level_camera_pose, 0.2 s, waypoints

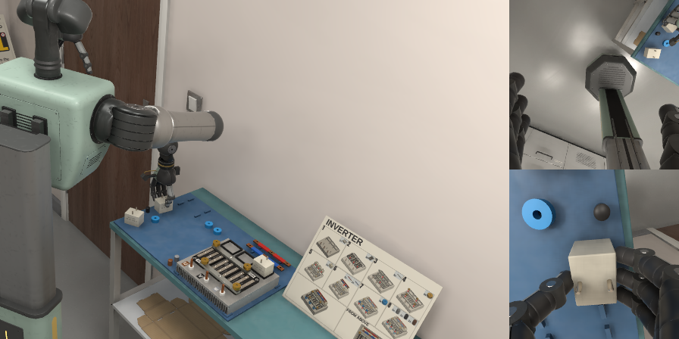R -182 1184 1796, 1 100 -1, -59 1 80, 36, tips 0 -27 144, 23 27 147, 0 27 146, -23 27 146. L -525 692 1796, 0 100 0, 94 0 -33, 126, tips 0 76 145, 23 -74 147, 0 -74 147, -23 -74 147. Base. Camera 1239, 7 49 87, 99 -14 0
R454796699501600499441501580036t500500500i500500500m500500500r500500500 L369673699500600500594500467126t500500500i500500500m500500500r500500500 B500500500

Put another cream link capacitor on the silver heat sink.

R454792699501600499441501580022t500520493i500489497m500489497r500489497
